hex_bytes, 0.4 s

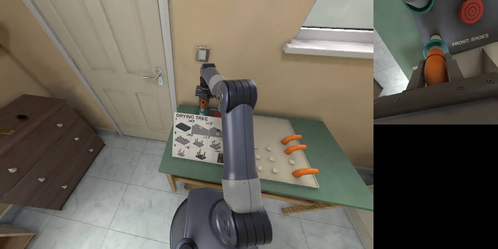R 110 544 620, 0 100 0, 98 0 -21, 37. Base. Head 10 51. Camera 769, 0 77 63, 100 0 0

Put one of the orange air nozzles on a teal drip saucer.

805802909800800800FFF800800800800800
